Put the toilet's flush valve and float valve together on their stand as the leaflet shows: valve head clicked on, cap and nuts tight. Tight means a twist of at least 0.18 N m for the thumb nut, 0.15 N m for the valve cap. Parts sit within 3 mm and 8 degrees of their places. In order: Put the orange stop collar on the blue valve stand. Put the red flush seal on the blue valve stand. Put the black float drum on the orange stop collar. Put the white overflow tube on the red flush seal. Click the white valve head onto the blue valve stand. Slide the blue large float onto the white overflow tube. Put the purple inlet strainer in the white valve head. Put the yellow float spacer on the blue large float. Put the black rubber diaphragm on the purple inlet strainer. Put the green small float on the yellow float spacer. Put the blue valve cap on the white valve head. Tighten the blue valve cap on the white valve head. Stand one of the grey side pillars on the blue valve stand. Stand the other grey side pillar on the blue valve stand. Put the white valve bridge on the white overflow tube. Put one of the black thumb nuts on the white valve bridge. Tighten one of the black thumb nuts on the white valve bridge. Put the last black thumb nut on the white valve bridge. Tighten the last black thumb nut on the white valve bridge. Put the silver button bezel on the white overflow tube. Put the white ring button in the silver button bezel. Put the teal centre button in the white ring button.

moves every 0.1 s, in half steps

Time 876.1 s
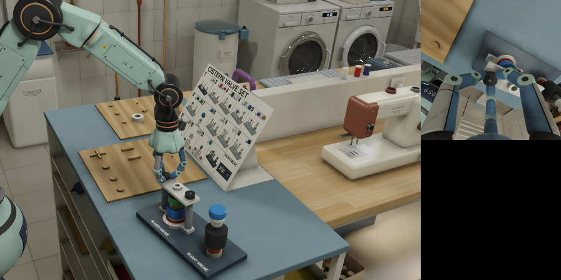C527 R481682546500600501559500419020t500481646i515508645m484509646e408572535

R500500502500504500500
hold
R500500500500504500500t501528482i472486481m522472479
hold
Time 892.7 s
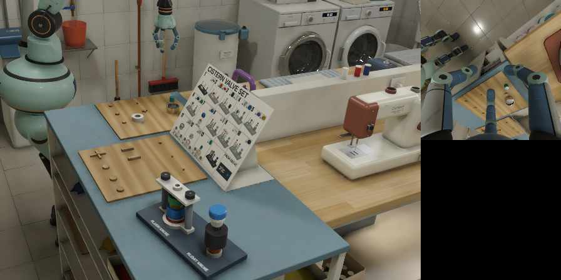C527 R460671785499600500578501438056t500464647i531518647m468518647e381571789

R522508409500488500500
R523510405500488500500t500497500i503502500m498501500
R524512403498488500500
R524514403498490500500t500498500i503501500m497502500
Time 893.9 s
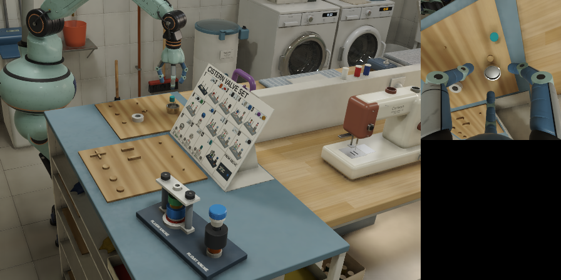C527 R472688725499600500593501463070t500457647i537521647m463521647e400592761

R510538451498492498500
R509538467498494500500
R508536481
R506532491
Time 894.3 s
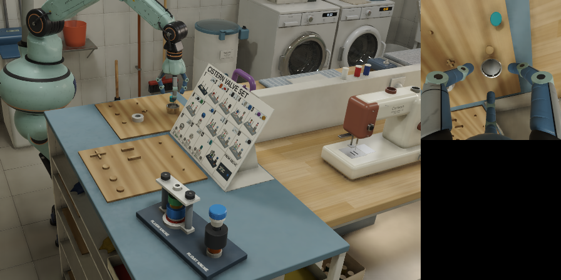C527 R474696718499600500594501466070t500457647i537521647m463522646e403599756

R503520496
R500510498
hold
hold
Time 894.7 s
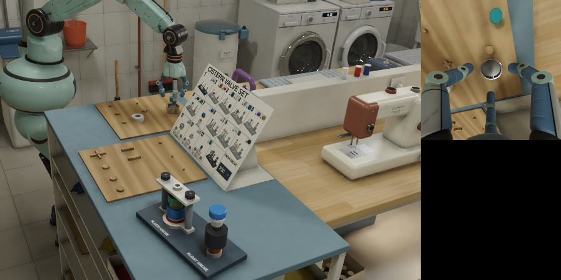C527 R474698718499600500594500466070t500457647i537521647m463522646e404601755

hold
R502504500
R500512498t500501500i499499500m501499500
R501520496t500505499i494497499m505497499
R501524496t500501500i499500500m501500500
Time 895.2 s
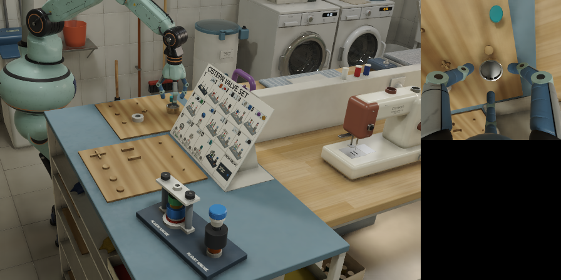C527 R474700717499600500594500466069t500457647i537521647m463521646e405602754

R501530496t500505499i494497499m506497499
R498532498t500499500i501501500m499500500
R498528498
R500520500m498501501
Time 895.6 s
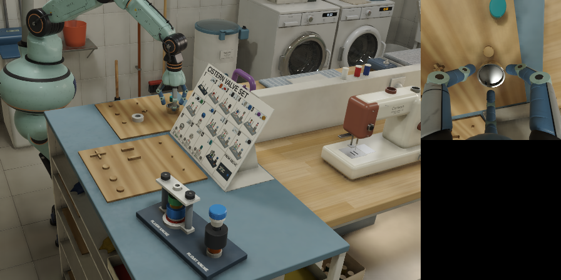C527 R474707716499600500594500466062t500460646i533520646m466519646e406605753

R500514502
R502508502
R502504500
hold
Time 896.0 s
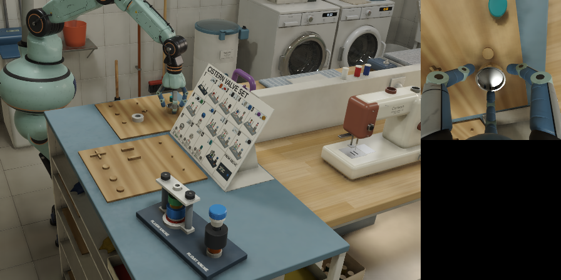C527 R474709717499600500594500466065t500459646i535521646m465520647e407606753

hold
Rt500504500i496497500m505497500
hold
Rt500504500m505497500
